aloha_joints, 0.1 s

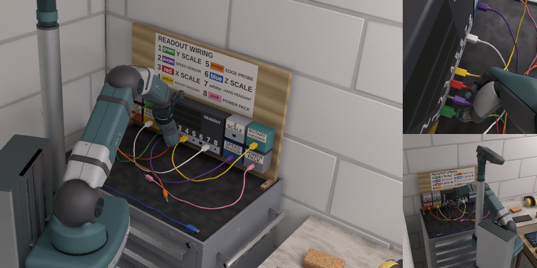R joints -82 49 76 37 134, 141 692 65, -34 70 -63, 53 -42 -74, 18, tips 15 12 124, 17 50 121, 5 40 64. Torso joints 732. Base. Camera 471 -1155 1118, -10 87 -48, 99 15 6
[-1.434, 0.853, 1.329, 0.647, 2.334, 0.19, 0.015, 0.012, 0.124, 0.017, 0.050, 0.121, 0.005, 0.040, 0.064, 0.732, 0.000, 0.000, 0.000]

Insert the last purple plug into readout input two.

[-1.443, 0.835, 1.377, 0.591, 2.427, 0.18, 0.015, 0.015, 0.124, 0.018, 0.051, 0.123, 0.005, 0.040, 0.064, 0.732, 0.000, 0.000, 0.000]
